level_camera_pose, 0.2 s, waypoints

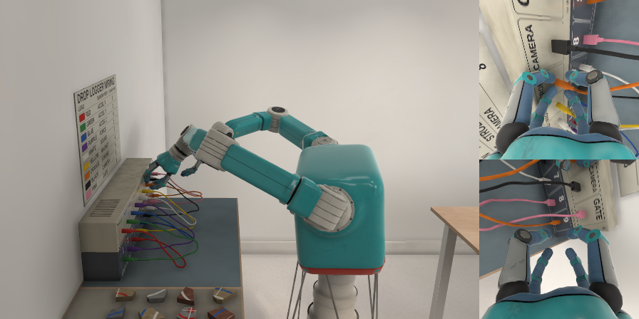R -210 524 1576, -70 56 -44, -62 -17 77, 35, tips 0 -24 123, 24 0 123, 0 24 123, -24 0 123. L -292 518 1418, -68 73 2, 53 48 70, 22, tips 0 22 122, 17 0 121, 0 -14 120, -21 0 122. Base. Camera 650, 0 29 96, 100 -2 0
R447631644430556456438483577035t500500500i500500500m500500500r500500500 L427629605432573502553548570022t500500500i500500500m500500500r500500500 B500500500

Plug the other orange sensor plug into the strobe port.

R455624631431560460432464564085t500474500i525500500m500525500r475500500 L432624602432573501553548570042t500503501i511500503m500482505r496500501 B499500500
